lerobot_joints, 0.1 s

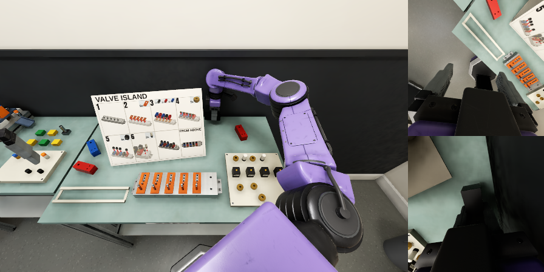R joints 104 48 55 58 -43 -88 -20, 608 -447 53, 0 0 -100, 78 -63 0, 32. L joints 162 4 7 90 19 -86 32, 514 225 295, 0 0 -100, 0 -100 0, 94. Torso joints 714. Base. Head -34 49. Camera 115 -44 607, 55 -37 -75, -56 -83 0
{"right_j1.pos": 103.8, "right_j2.pos": 47.8, "right_j3.pos": 54.5, "right_j4.pos": 58.4, "right_j5.pos": -42.8, "right_j6.pos": -87.9, "right_j7.pos": -20.5, "right_grip.pos": 34, "left_j1.pos": 161.9, "left_j2.pos": 3.8, "left_j3.pos": 6.8, "left_j4.pos": 89.8, "left_j5.pos": 19.2, "left_j6.pos": -86.5, "left_j7.pos": 32.2, "left_grip.pos": 100, "t1.pos": 714.0, "forward.pos": 0.0, "left.pos": 0.0, "turn_left.pos": 0.0, "pan.pos": -34.4, "tilt.pos": 48.6}

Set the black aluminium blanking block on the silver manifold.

{"right_j1.pos": 113.1, "right_j2.pos": 56.0, "right_j3.pos": 51.2, "right_j4.pos": 70.7, "right_j5.pos": -44.4, "right_j6.pos": -91.1, "right_j7.pos": -11.2, "right_grip.pos": 25, "left_j1.pos": 162.1, "left_j2.pos": 3.8, "left_j3.pos": 6.8, "left_j4.pos": 90.0, "left_j5.pos": 19.2, "left_j6.pos": -86.3, "left_j7.pos": 32.2, "left_grip.pos": 100, "t1.pos": 714.0, "forward.pos": 0.0, "left.pos": 0.1, "turn_left.pos": 0.0, "pan.pos": -34.2, "tilt.pos": 48.5}
